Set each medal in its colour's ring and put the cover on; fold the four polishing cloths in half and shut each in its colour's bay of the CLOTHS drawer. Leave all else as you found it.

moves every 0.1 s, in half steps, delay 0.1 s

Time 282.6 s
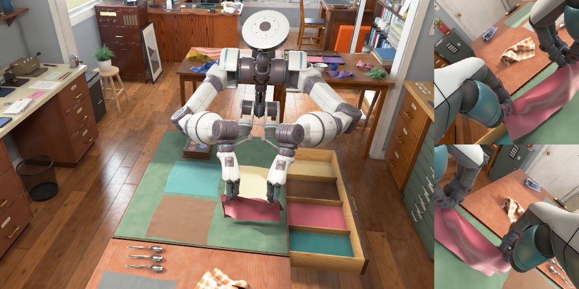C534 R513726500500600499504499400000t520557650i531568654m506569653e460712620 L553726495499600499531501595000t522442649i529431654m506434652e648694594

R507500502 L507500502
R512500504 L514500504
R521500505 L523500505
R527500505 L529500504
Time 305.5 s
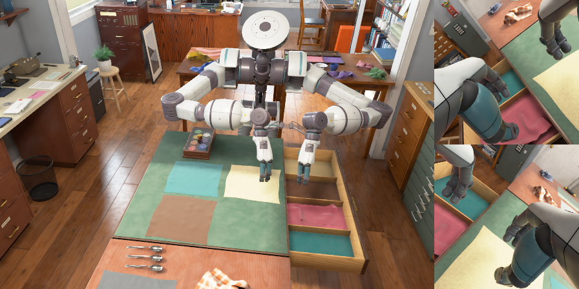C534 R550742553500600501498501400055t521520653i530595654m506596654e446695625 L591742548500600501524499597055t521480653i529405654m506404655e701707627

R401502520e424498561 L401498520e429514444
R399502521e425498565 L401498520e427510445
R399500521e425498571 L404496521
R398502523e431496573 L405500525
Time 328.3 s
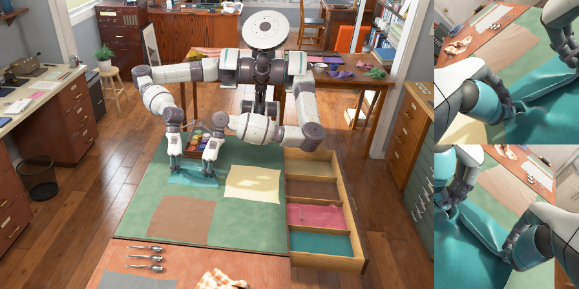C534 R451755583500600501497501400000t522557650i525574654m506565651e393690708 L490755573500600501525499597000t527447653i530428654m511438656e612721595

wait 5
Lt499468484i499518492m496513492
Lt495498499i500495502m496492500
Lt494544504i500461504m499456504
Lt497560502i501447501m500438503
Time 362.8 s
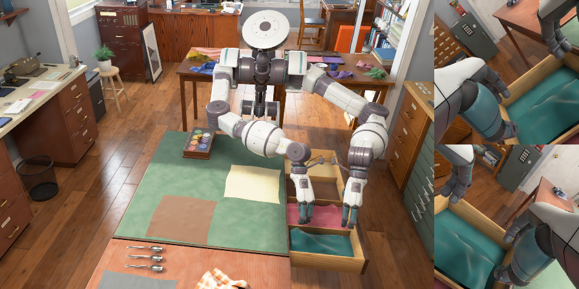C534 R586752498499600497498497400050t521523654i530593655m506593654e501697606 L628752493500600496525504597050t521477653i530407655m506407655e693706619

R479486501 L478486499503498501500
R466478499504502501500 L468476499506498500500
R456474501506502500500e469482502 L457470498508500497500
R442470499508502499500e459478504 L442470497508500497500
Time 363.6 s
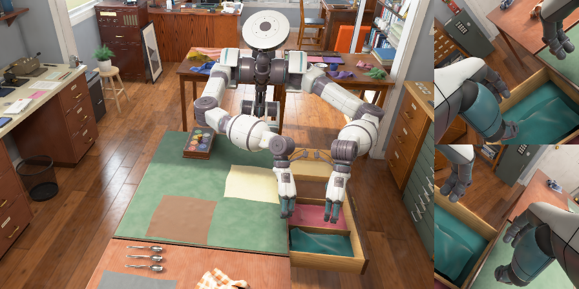C534 R564744499499600503497503400050t521523654i530593655m506593654e487692607 L607744493500600502524498597050t521477653i530407655m506407655e682702611

R398502511e416504526 L400496512e452502472
R399504508e421506528 L398500511e445502471
R398504506e425506529 L396504512e441504470
R393500504e427502532 L391504509e436504470
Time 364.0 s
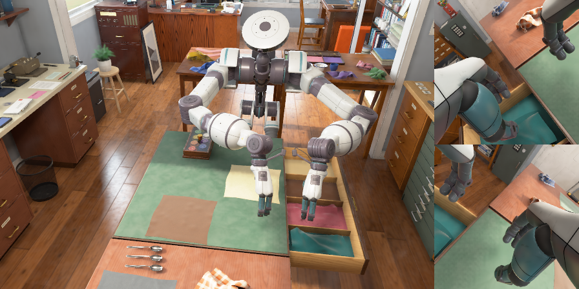C534 R543744502500600502498502400050t521523654i530593655m506593654e469693613 L585743496500600502524498597050t521477653i530407655m506407655e671703604

R390500507e427500534 L393504508e432502471
R393498508e430500536 L396502507e431500473
R395500510e435502538 L400502506e429500474
R396502507e439502537 L398502506e426500476
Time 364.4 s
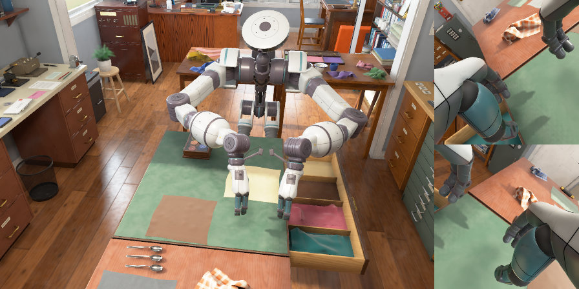C534 R520744503500600503498503400050t521523654i530593655m506593654e453693620 L563744498500600502524498597050t521477653i530407655m506407655e657703598

R394500506e443500537 L396500507e422498477
R394500506e446500538 L394502506e419498480
R395500508e448500538 L393502504e416496483
R397504509e452502538 L396504507e416498485
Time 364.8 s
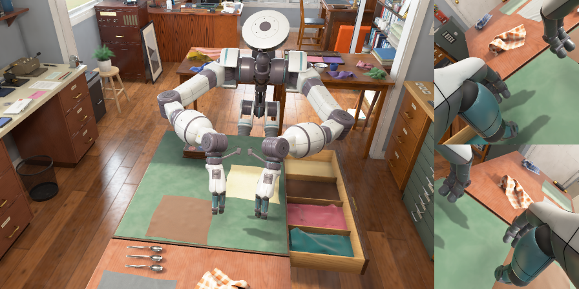C534 R498744505500600503498503400050t521523654i530593655m506593654e441693628 L541744499500600503524497597050t521477653i530407655m506407655e641703593

R397504509e454504538 L397502509e416496490
R397504509e458504536 L396502512e412496491
R397504509e461502535 L392502513e407494495
R398504511e463502534 L391502511e404492498
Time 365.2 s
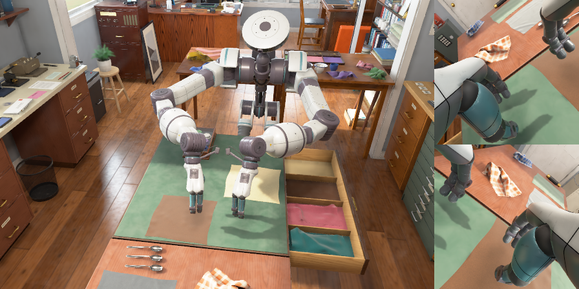C534 R477745507500600503498503400050t521523654i530593655m506593654e432694636 L519745501501600503524497597050t521477653i530407655m506407655e623702591

R400504510e465502534 L395500510e403490503
R405510513e469504532 L407504507e411494506
R413514512e473504531 L418510503e419496510
R426522512 L432522501
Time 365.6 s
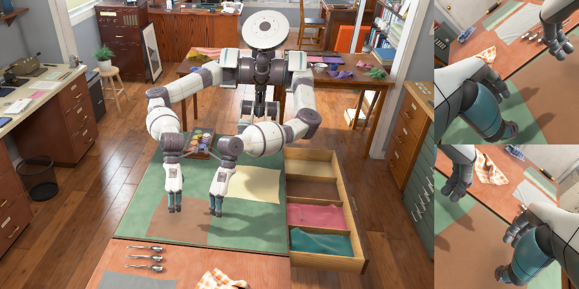C534 R456746509500600503498503400050t521523654i530593655m506593654e424694643 L498746503501600503524497597050t521477653i530407655m506407655e602700591

R439526509 L443532501
R454530508 L454534502
R463528505 L463530503e462498507
R473524503 L473522501e474490505
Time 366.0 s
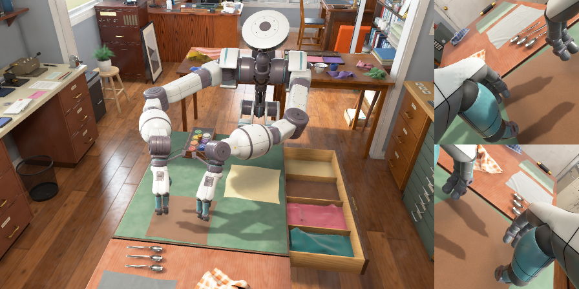C534 R444752511500600503498503400050t521523654i530593655m506593654e421697647 L487752503501600503524497597050t521477653i530407655m506407655e588701594

R479520501 L481516500e480492503
R489518500 L492518501e492494501
R497520499 L496522501e500496500
R502520499 L500520500e502496499
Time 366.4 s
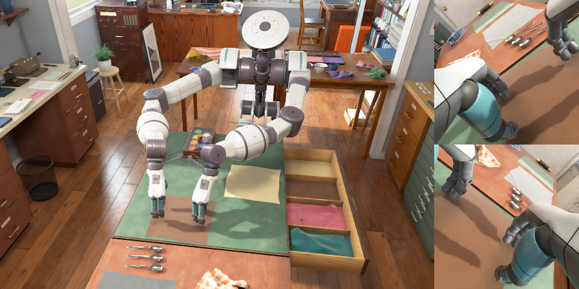C534 R440756511500600503498503400050t521523654i530593655m506593654e420699648 L483756503501600502524498597050t521477653i530407655m506407655e584699595

R502514499 L500516500e502496499
R500506500
hold
R500500500
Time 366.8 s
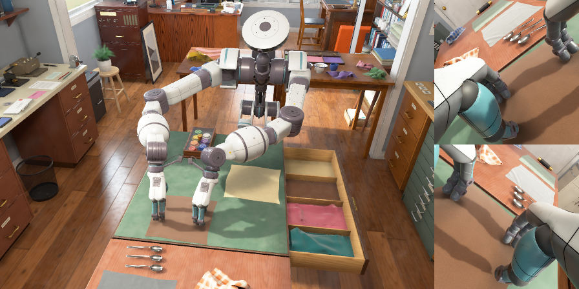C534 R441759511500600503497503400050t521523654i530593655m506593654e420700648 L483759503500600502524498597050t521477653i530407655m506407655e584699595

hold
R500502500 L500502500
R500506500 L500508500
R500512500 L500512500
R500512500 L500512500
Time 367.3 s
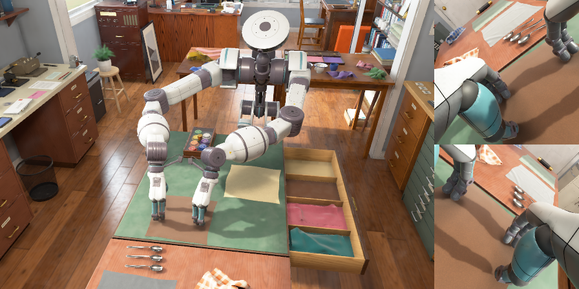C534 R441759511500600503497503400050t521523654i530593655m506593654e421700648 L483759503500600502524498597050t521477653i530407655m506407655e584699595

R500510500 L500510500
hold
R500510500 L500508500m500499500
hold
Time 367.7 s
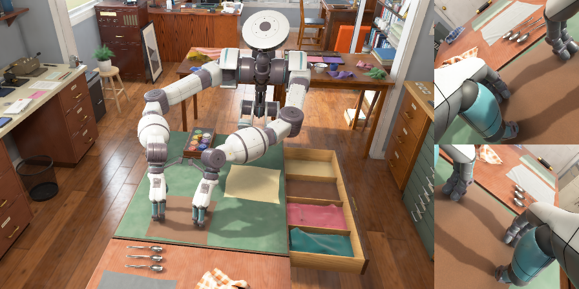C534 R441760511500600502497502400050t521523654i530593654m506593654e421701648 L483760503500600502524498597050t521477653i530406655m506407655e584700595

Ri500501500
hold
Rm500501500 Li500501500
Rt500503499i500499500m500499500 Lt500498500i500502500m500501500
R501510502i500501500m500500501 L499506503t501497500
R500510506t501509499i500496500m500498500 L499506504t501488498i500508499m500504499
R501510508t501519497i500489499m500494499 L498508507t502477495i500516497m500508498
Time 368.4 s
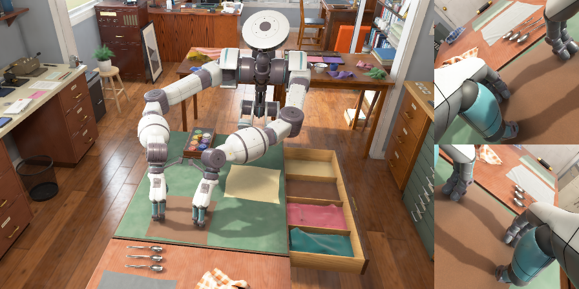C534 R441761511500600502497502400048t521525653i529593654m506592654e420701649 L483761503500600501524499597049t521476653i530406655m506408654e584700595

R501510508t502522495i500485497m500492498 L499508509t502474494i500519496m500509498
R501510508t502528492i500478495m500488497 L500508511t502473492i500521495m500511498
R501508508t502522492i500480495m500489497 L501504508t502482494i500515496m500510498
R498506507t501515495i500486497m500490498 L500502506t501488496i499512497m500509498
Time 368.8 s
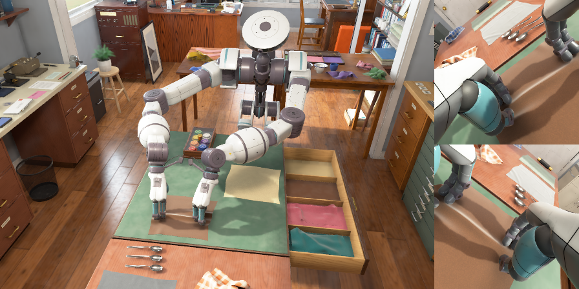C534 R441761512500600502497502400015t523548648i529580652m506586653e419702650 L483761505500600502524498597008t523449647i530424651m506417652e585701595

R498502507t501508498i500491498m500492499 L500502506t501488495i499513496m500508498
R498502507t501510496i500488496m500493499 L500504506t501488496i499514496m500507499
R500502506t501512496i500486496m500493499 L502504506t502487495i500515495m500506499
R503502508t501512495i499485495m500494499 L502506506t502488496i500516495m500506500
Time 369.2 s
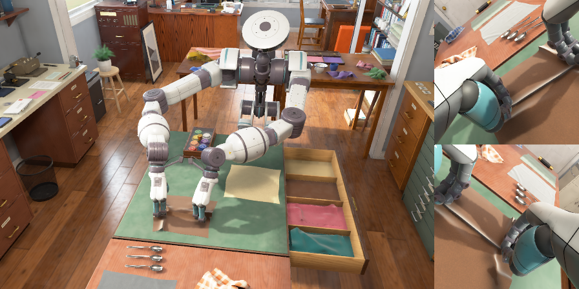C534 R441761514500600503497503400000t524560645i530572651m506574650e419702651 L483761506500600502524498597000t523442645i529428651m506428650e586701594

R503502508t502512495m500495500e494492506 L500508506
R502502506t502511495i499484494 L500508506t502491497i500514495
R501502504t502508497i500486495 Lt502495499i500511497m500502501
R501502502t499481508i501504502m500506504 L503502501t501499501i499508498m500500501
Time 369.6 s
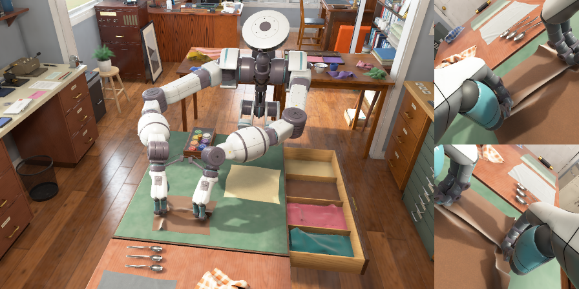C534 R441761515500600503497503400000t522561646i529572652m506568650e418700652 L483761508500600502524498597000t522440646i530431652m506432651e587701594

Rt499483507i500502502m500505504 Lt501500501i499507498
R498502501i500501502 L501502502t501500501i499507498m500499501
R499502503t500500501i500502501 L499502503t501502501i500505498
Rt501508498i500499499m500498499 L499502503t501503502i500504499m500498501
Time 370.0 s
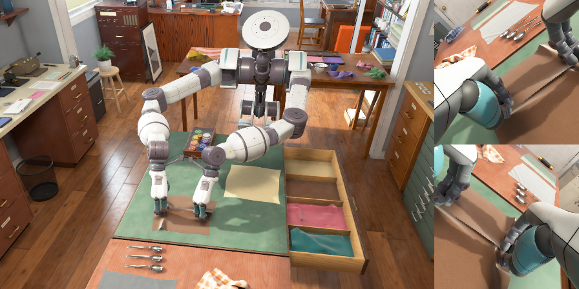C534 R442761516500600503497503400007t521545652i530572654m506572654e417700652 L483761508500600502524498597000t521442648i530430653m506433652e588701594

Rt502514496i500495498m500496498 Lt501501501i500505498m500499500
R501504502t502519493i500489496m500493497 L501502502t502493498i499510496m500502499
R503502503t503520492i500487495m501493497 L499502503t503489496i499512496m500504499
Rt502516493
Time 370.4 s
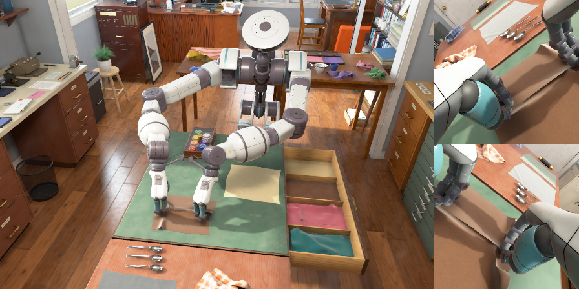C534 R442761516500600503497503400000t522556649i530569653m506569652e417700652 L483761508500600502524498597000t521444649i530431653m506431652e588701594

Rt503519491i499485494m501495498 L501502502t503486494i500514494m500504498
R501502502t504523488i499482492m500494497 L501502504t505478489i499521491m501507497
R501502504m500494497 L499502504t505477488i499521490m501508496
Rt505523488i499481492m500494497 Lt505477488m501507497
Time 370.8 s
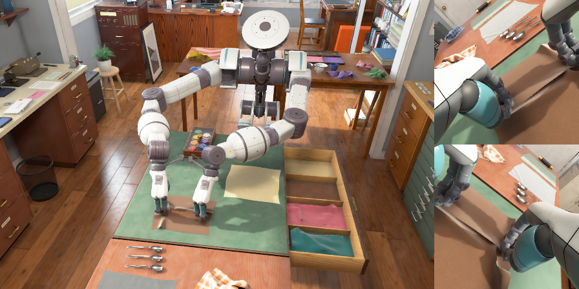C534 R442761517500600503497503400000t521559649i530570653m506566651e417700653 L483761509500600502524498597000t520442649i529432653m506434652e589701594

Li502522490m500507497
Rt504523488m500494497
Lt507476488
Rt500491505i499502502m500503504
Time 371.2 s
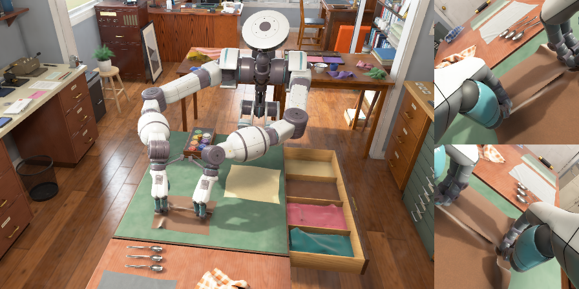C534 R442761517500600503497503400000t521560649i531570653m506565651e417700653 L483761510500600502524498597000t519442649i526432653m506435652e589701594

Rt500493505i499500502m500501504
R500498500i499499502m500499503 L502498499m501507497
R500494500t501501501i500496500m500495500 L502492499
R499490498t501503500i500494500m500494500 L500488500
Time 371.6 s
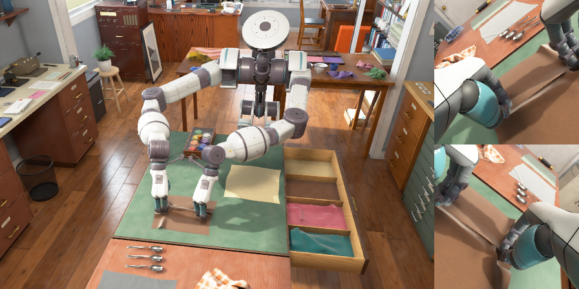C534 R442760517500600503498503400000t521553653i530569655m506566655e417700653 L483761510500600502524498597000t519442649i526431653m506435652e589701594

R499486498i500493499 L498486501
R500484500i500493499 L498484501
R500484500t502516495i499489496m501494497 L498484501
R500484500t504530487i498480491m501490494 L500484500t502508504i503500501m500499502e501484497
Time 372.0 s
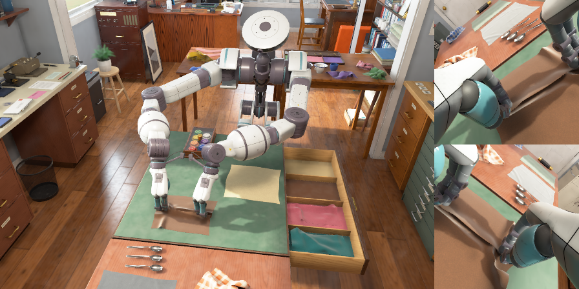C534 R442758517500600503497503400000t521551654i530566656m506562656e416699653 L483758509500600502524498597000t519442649i526431653m506435652e589700593

R500484500t506541479i498473486m501486491 L500484500t502506504i503501501m500501502
R500488500m501487492 Lt502505504i503502501m500501502
Rt502498500i504499500m499503500 Li501505500
L500500500t502494498i500506498m500503499
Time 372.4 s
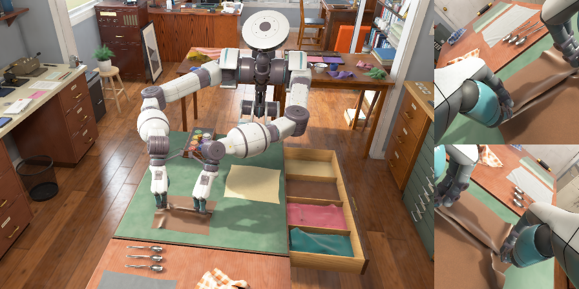C534 R442755517500600503497503400000t522553654i529565655m511562655e416698653 L483755510500600502524498597000t521448652i529431655m506435654e589697593

R500500500 Lt503478491i499516493m501508496
Rt500502499i500497499 Lt504470487i499520491m501510495
Rt501508498i500494498m500499499 Lt505465483i499524489m501511494
Rt502510497i500493497m500498498 Lt506466483
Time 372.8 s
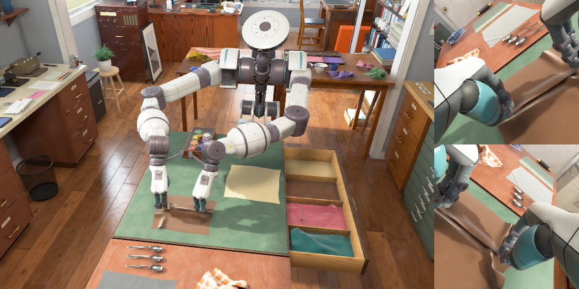C534 R442755517500600503497503400000t520551654i530565655m506564655e416698653 L483755509500600502524498597000t520445652i529434654m506438654e589697593

Rt502511496i500493497m500497498 Lt505470485i499522490m500510495
Rm500498499 Lt505473487i499520490m500509495
Rt503516494i499488495m500496498 Lt505474488i499520491m500508496
Rt503519492i499486494m501495497 Lt505475489i500519492m501507496
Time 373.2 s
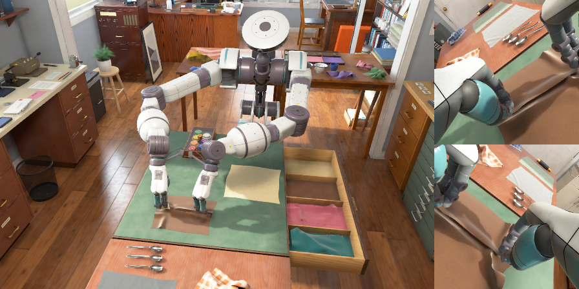C534 R442755517500600503497503400000t520553653i530565655m506563654e416698653 L483755510500600502524498597000t519444652i528433654m505438653e589697593

Rt503521492i499485494m501494497 Lt505474488i500520491
Rt504522491i498484493m501494497 Lt503480491i496515493m501505497
Rt504525489i498483492m500493496 Lt504479491i499517493
Rt504520492i498485494m500495498 Lt505477490i500519492m501506497
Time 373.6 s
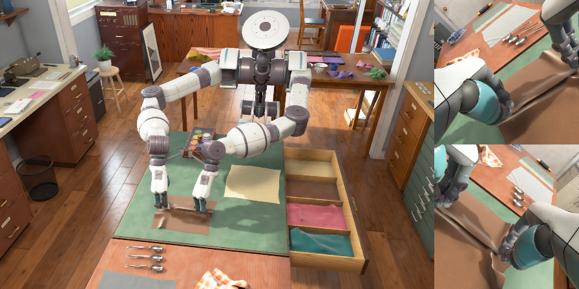C534 R442755517500600503497503400000t520554652i530564655m506563653e416698653 L483755510500600502524498597000t520444652i529433655m506438653e589697593

Lt505476489m501507496
Rt504520492m501495498 Lt504478490i500518492m501506496
Rt503515494i499488495m501496498 Lm501506496
Rt503513495i500489495m500497498 Lt504477490i499519492m501507497
Rt503508497i500494497m500501500 Lt503483492i498513494m500502498
R499500498t502486502i501515502m499515502 L499500498t501510501i499492500m500489501
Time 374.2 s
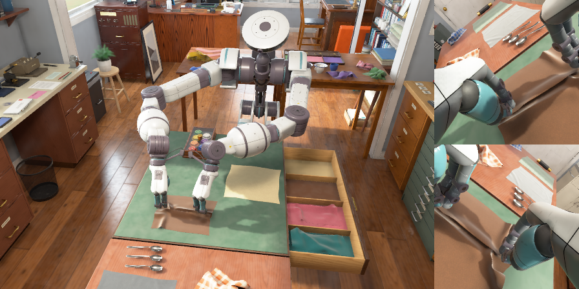C534 R442755517500600503497503400000t520553652i530564655m506563653e416698653 L483755510500600502524498597000t521444652i532435655m506438653e589697593

R500500494t502462502i500535502m499539502 L501500496t501535503i499465502m499465503
R499500492t502455501i500539501m500543501 L500500494t501544503i500463501m499460502
R499500490t500464499i500526499m501530499 L499500492t500542500i499472500m500471500
R498500488i500516497m501515498 L499500492502500499500i499483498m500480498
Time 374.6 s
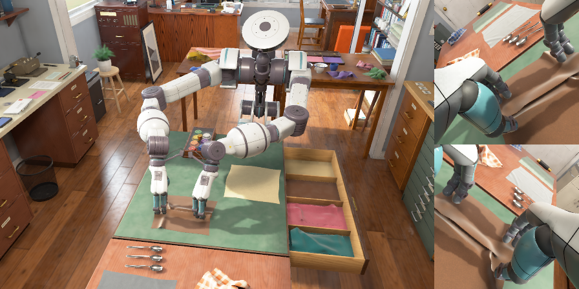C534 R442755516500600503497503400063t522517655i530599657m505602656e417698652 L483755509500600502524498597055t522478655i531402656m505403656e589697593

R498500488502500499500i500508498 L499500490
R496500489i500506499m500503500 L497498491t500504500m500493500
R495502491 L497500491
R497502491 L497500492
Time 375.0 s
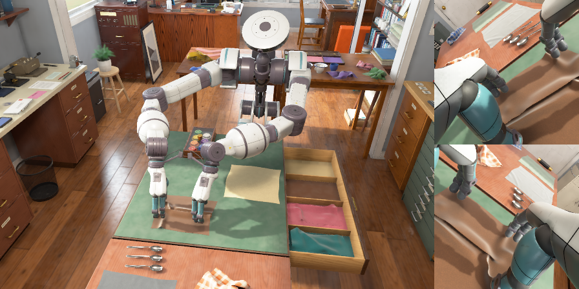C534 R441755514500600504497504400085t521505653i530610654m506611654e419699650 L483755507501600503524497597085t521495653i530390655m505389654e586697594

R497502492 L501502491
R499500492 L501500491502500499500
R500500494 L501500491
R500500494502500499500
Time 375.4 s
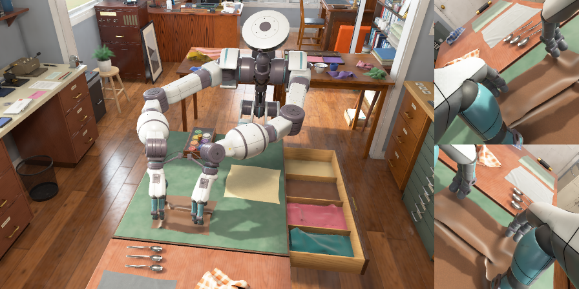C534 R441755512500600504498504400085t521505653i530611654m506611655e420699648 L483755505501600504524496597085t522495653i530390655m505389655e584697594

R499500496 L499500496
hold
R499504498 L501504497
R499510498 L501512497
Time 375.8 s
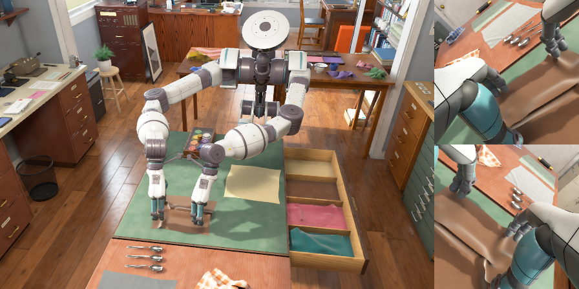C534 R441755511501600505498505400085t521505653i530611654m506611655e421699647 L483755504501600504524496597085t522495653i530390655m505389655e583697595

R499516498 L501518497
R501518497 L500520500
R502518499e501500497 L501518502
R501516502 L501516502
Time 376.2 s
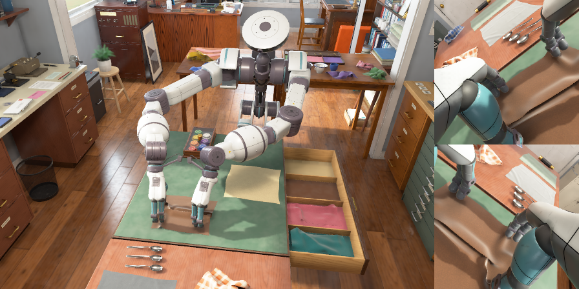C534 R441758511501600505498505400085t521505653i530611654m506611655e421700647 L483758504501600504524496597085t522495653i530390655m505389655e583698595

R499512503 L500512500
R501514502 L499510498
R501510497 L499508496
R500508494t501500500 L498506494
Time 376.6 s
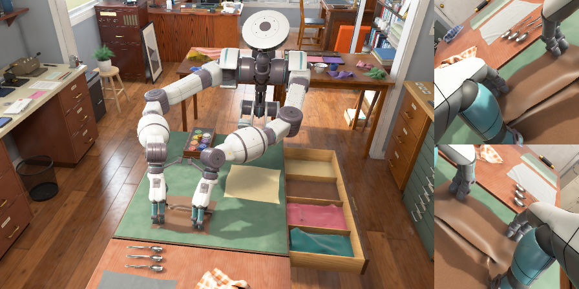C534 R441760511500600504498504400085t521505653i530611654m506611654e421700647 L483760504501600504524496597085t522495653i530390655m505390654e583700595

R500508487 L499506490
R498508484t502500500 L499506485
R497508480t501500500 L499506479m501497500
R496508476m500505501 L498504475
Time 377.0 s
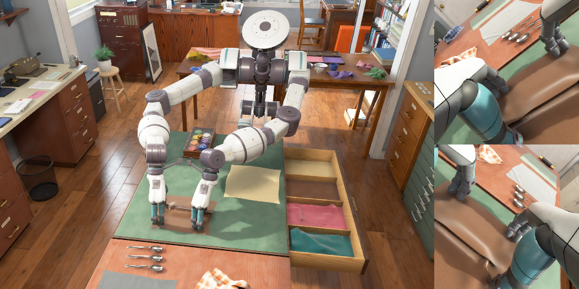C534 R441760509500600504497504400083t522505653i530611654m506606654e423700645 L483760502501600504524496597084t522495653i530390655m506392654e581700596

R497508473m500507501 L497502473m500495501
R496508472m500508501 L497502473m500496501
R495508474t499500500m500509501 L495502474
R495506474m500510501 L495504474m500497500
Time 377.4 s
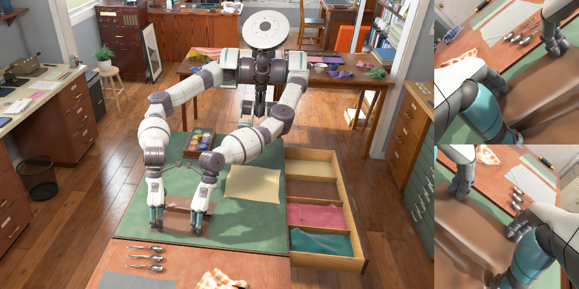C534 R440760504500600504498504400083t522505653i530610654m506607654e427701641 L482760497501600504524496597085t522495653i530390655m506390655e574699598

R496508478 L494504477
R498508482m499509501 L497504480
R497508486m499509501 L498504484
R496508489 L497504486
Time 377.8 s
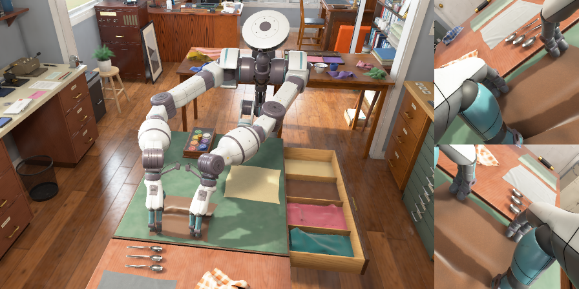C534 R439760500500600504497504400084t521505653i530611654m506610654e431701637 L481760493501600504524496597085t522495653i530390655m506389654e563697602

R497508491
L499504496m499497501
R499506496 L501502497
R499498498 L502498499
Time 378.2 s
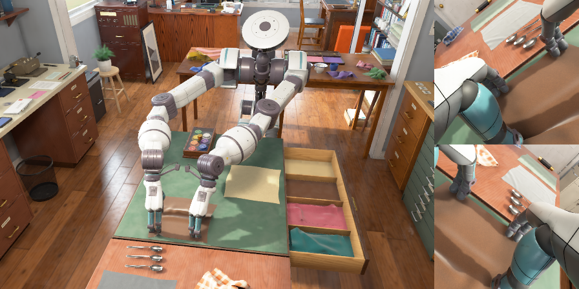C534 R439760499500600504498504400085t521505653i530611654m506611654e432701636 L481760492501600504524496597086t522495653i530390655m506389655e557696606

R498492501m500507500 L503492501m500499500
R500488506498500501500 L500486506498500501500i500501500m500499499
R502486518496500501500m500496500e473490525 L500484519496500501500t500494500i500504500m500502499
R503490533496500501500m500493500 L505488532494500502500t500489500i500507500m500504499e590504460
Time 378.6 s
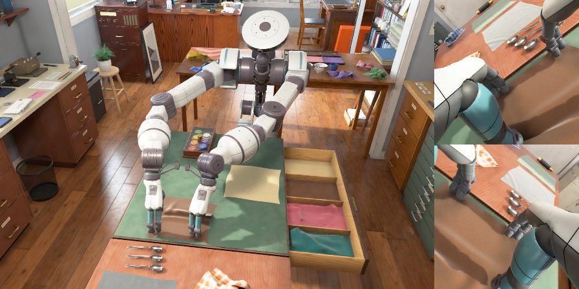C534 R439759499500600503498503400089t521505653i530611654m505618655e431700637 L481758492501600503524497597086t522495653i530390655m505387655e563696602

R502492542496500499500 L506492540t500501500i500498500m500502500
R504498541 L507496542498500501500i500496500
R502500531 L501500534
R503502514 L500500517
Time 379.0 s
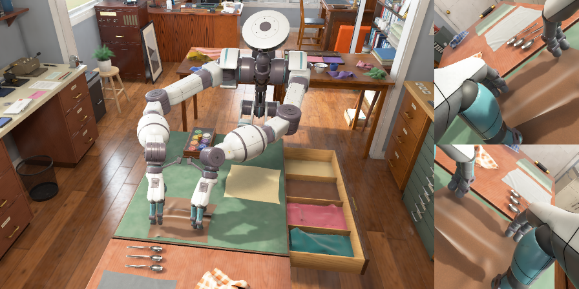C534 R440757507499600500497500400085t521505653i530611654m505611655e423699645 L482757500501600499524501597084t522493654i530390655m505389654e581697596

R501502504500500500500
hold
R500500500
R499498503 L501500504
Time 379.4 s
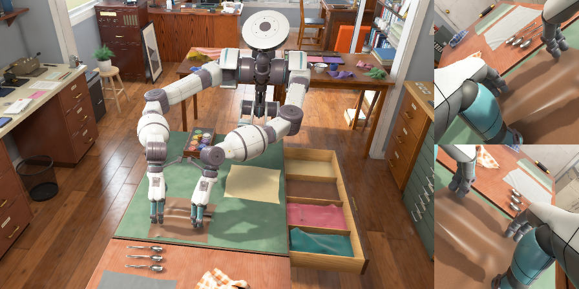C534 R440757508499600500497500400085t521505653i530611654m505611655e421700647 L482757501500600500524500597085t522495654i530390655m505389654e583697595

R499500509 L501500510
R500500511 L502500512
hold
R501500502
